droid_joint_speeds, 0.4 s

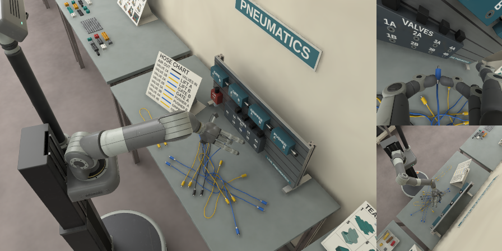R joints 17 66 45 113 59 -75 28, 717 135 157, 79 -14 -60, 20 -87 46, 5, tips 0 -18 159, 30 94 177, 0 11 161, -30 94 176. Torso joints 954. Base. Camera 298 -835 1515, 14 63 -76, 97 -24 -2

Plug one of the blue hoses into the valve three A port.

[-0.28, 0.24, -0.04, -0.68, 0.36, 0.09, -0.43, 1.00, 0.000, 0.000, 0.000, 0.000, 0.000, 0.000, 0.000, 0.000, 0.000, 0.000, 0.000, 0.000, 0.000, 0.000, 0.000, 0.000]
